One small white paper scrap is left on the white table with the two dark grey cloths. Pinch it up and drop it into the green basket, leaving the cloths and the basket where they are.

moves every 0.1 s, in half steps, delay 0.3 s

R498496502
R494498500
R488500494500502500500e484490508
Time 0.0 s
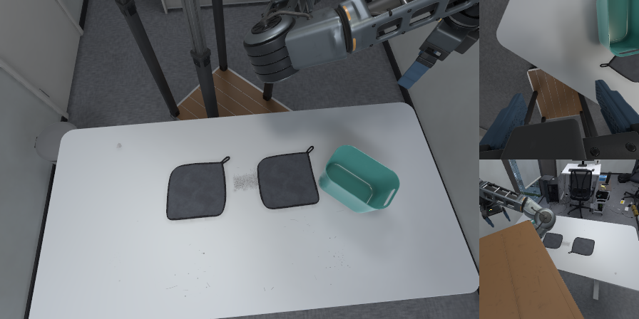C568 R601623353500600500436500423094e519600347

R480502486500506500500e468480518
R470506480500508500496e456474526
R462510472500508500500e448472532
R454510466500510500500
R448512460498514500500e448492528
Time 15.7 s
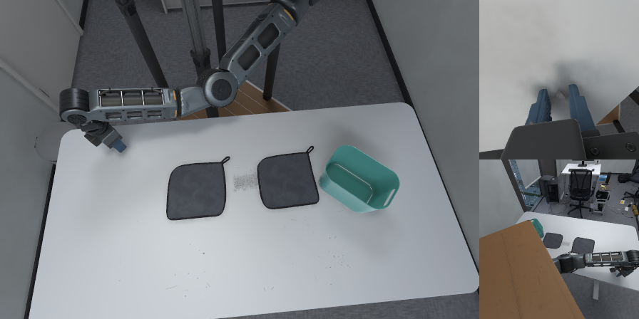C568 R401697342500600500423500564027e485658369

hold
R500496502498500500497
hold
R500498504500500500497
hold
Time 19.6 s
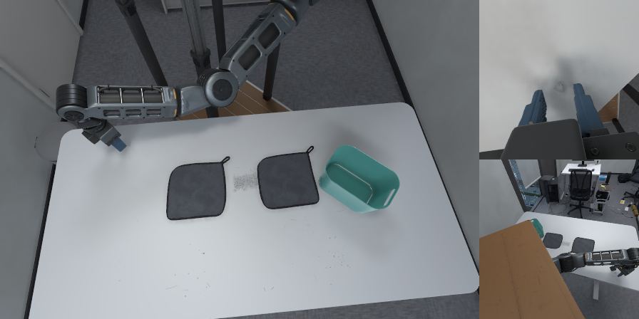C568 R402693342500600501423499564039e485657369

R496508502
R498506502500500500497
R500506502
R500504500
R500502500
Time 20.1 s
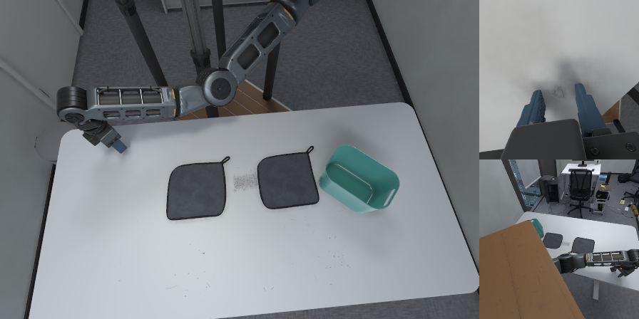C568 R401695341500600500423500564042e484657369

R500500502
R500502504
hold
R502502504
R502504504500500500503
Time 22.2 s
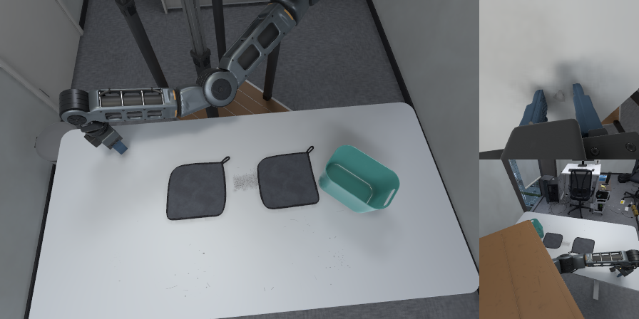C568 R401697341500600500423500564037e484658370

R500502502500500500497
hold
R502502502498500500497
hold
R502502502500500498497
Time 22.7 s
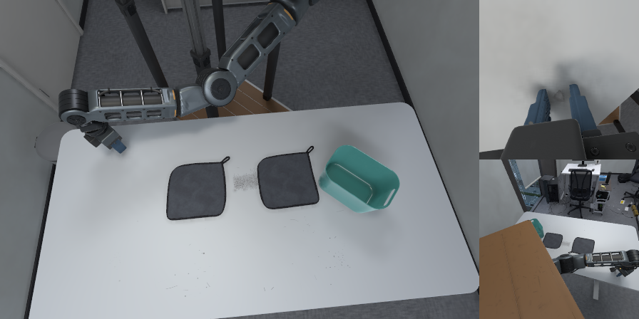C568 R401697341500600500424500565028e484657370

hold
R502502502500500500497
hold
R502502502500500498497
hold
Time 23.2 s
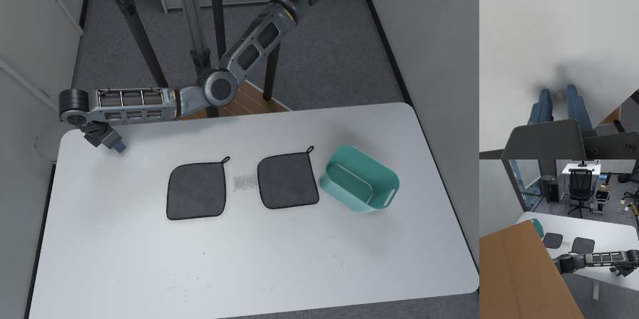C568 R401697341500600500424500565023e484657370

R500502504500500500497
hold
R502500502500500498497
hold
R502502502
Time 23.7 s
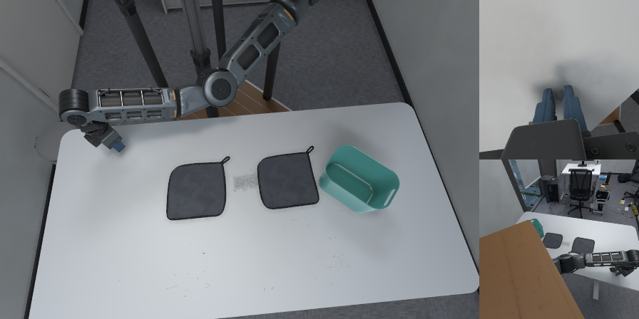C568 R401697341500600500424500565015e484658370

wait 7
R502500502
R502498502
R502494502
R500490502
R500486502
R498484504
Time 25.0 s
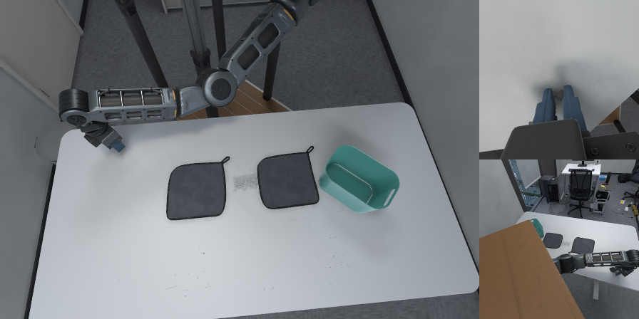C568 R401697341500600500424500565014e484657370

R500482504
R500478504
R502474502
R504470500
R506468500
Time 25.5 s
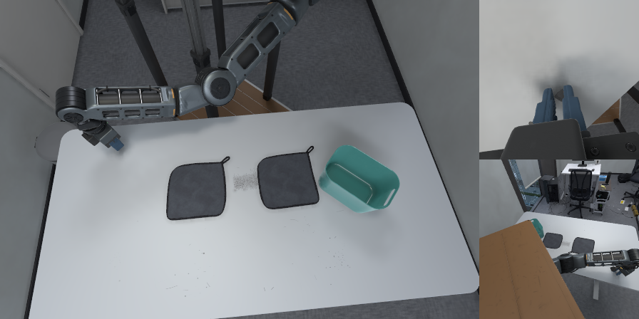C568 R401694341501600500424501565014e484656370

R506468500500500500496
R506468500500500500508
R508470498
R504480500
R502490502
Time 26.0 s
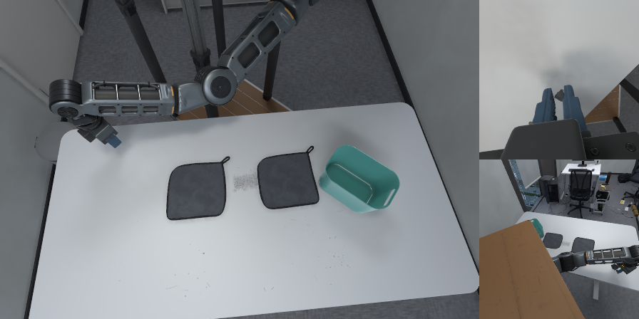C568 R403687341501600500424500565015e484654368

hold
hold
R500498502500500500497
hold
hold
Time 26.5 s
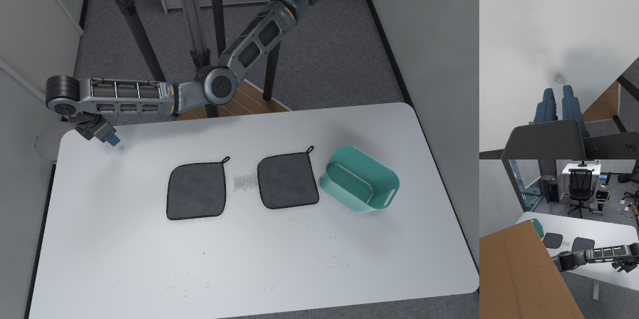C568 R403684340501600500424500565013e484652367

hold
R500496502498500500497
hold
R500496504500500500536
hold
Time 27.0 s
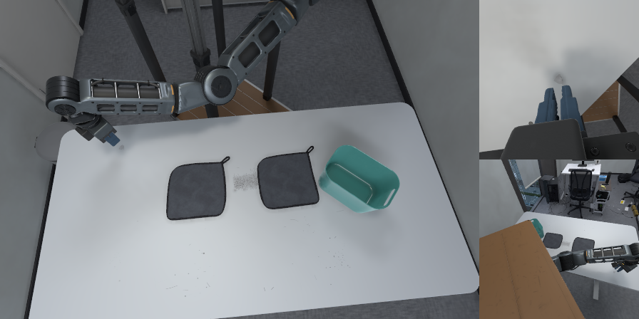C568 R403684340501600500424500565006e484652367

hold
hold
hold
hold
hold
hold
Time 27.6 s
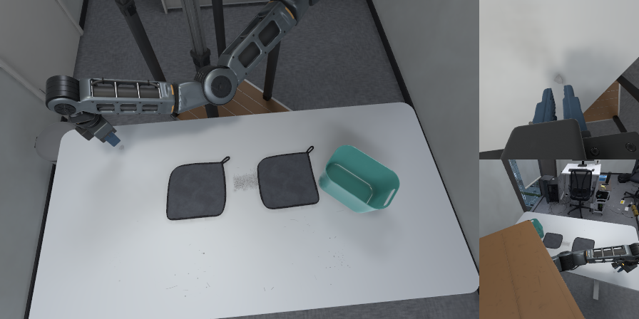C568 R403684340501600500424500565019e484652367

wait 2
R500498502500504500500
R500500502500508500500
R500502502500516500500
R500504502500522500500
R500506502500528502500
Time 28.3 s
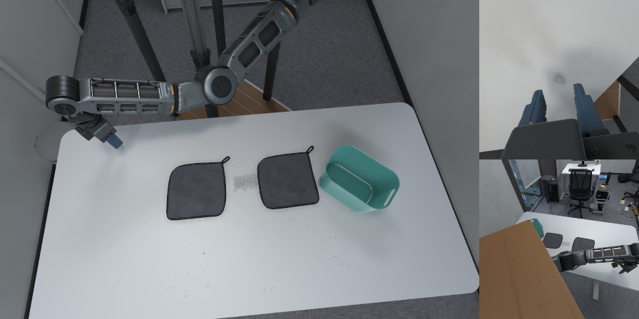C568 R403684340501600500424500565039e484652367

R500506502500532502500
R500508504498534500500
R500508506498536500503
R502508504500536500500
R502506502500534500500
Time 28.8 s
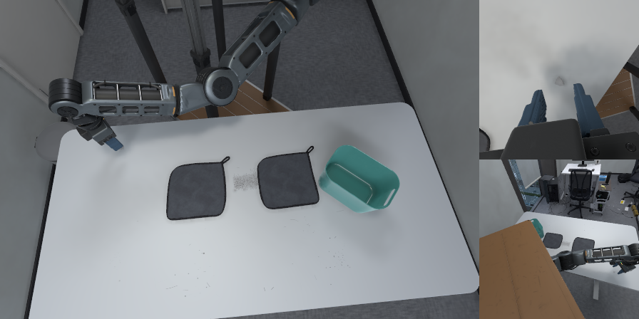C568 R404686340500600500440500580039e485653367

R500506502500534500500
R500508502500536500497
R500508500500536500500
R500508500500534500500
R500506502500530502500
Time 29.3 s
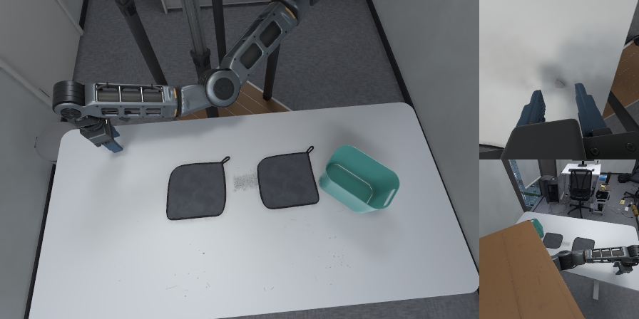C568 R404688340500600500466500594043e486654366

R502504504500524502500
R500504504500518500500
R500502504500512500500
R500500504500506500500
hold
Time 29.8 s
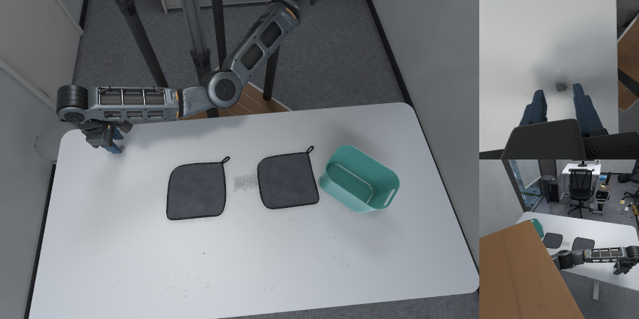C568 R404691340499600500497500600038e488654365

hold
R500496502
R500496502500500500503
R498498502500498500500
R498502502498494500497
R496506502498492500500
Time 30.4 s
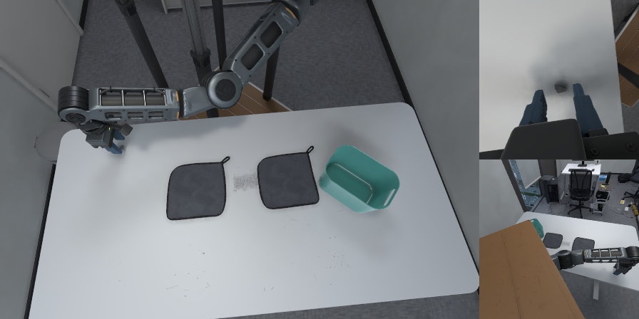C568 R404692340500600501503500600038e488654365

R498508502500492498497
R498508504500492498500
R496506504500492500500
R498506504
R500502502500498500497
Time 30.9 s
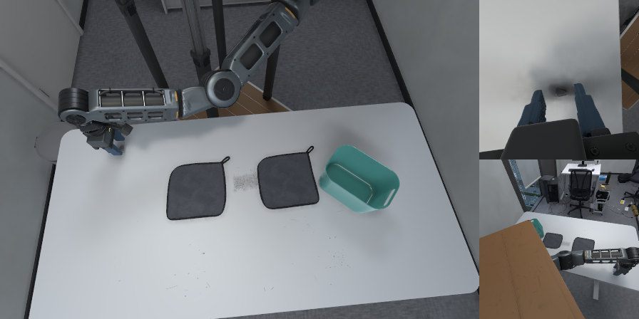C568 R403694340500600500497500600037e487655366

R502502502498500500497
R500500500
R500502500500500500500
R500500502500500500497
R500500504
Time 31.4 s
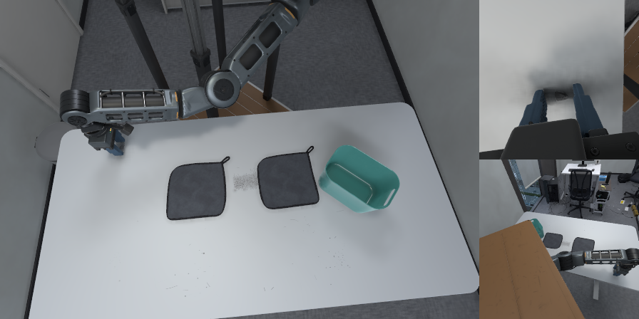C568 R403696340500600500494500600038e487656367

R502500504
R500500504
R500502502
R500496502
hold
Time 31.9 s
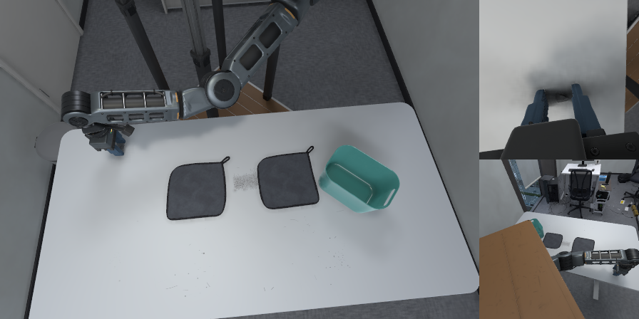C568 R403697340500600500494500600034e487656367

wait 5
R500500504
hold
R500502502
hold
hold
R500502504500500500497
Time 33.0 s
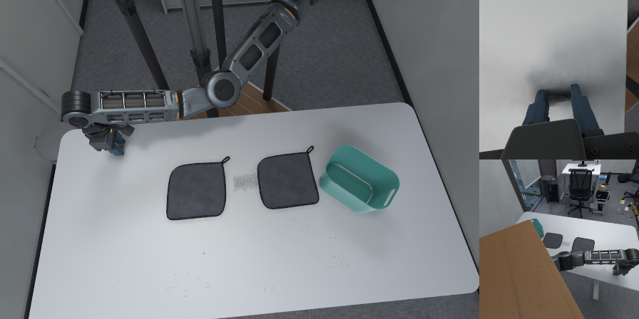C568 R403697340500600500494500600033e487656367

R500500504500500500496
R500500504500500500509
hold
R500500502500500500497
hold
R500500502500500500497
hold
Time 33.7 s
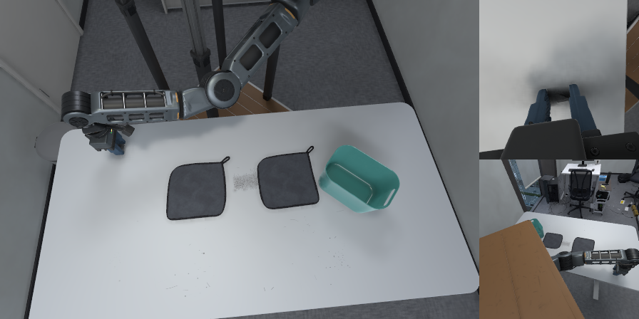C568 R403697340500600500495500600029e487656367

hold
R500502502
R502502500498500500497
hold
R500500502
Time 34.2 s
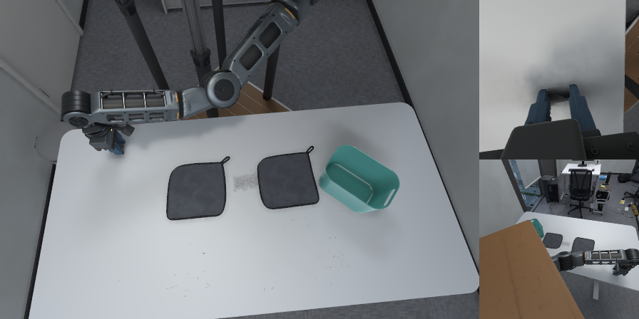C568 R403697340500600500495500600028e487656367

R500500502500500500509
R502500500500500500497
hold
hold
hold
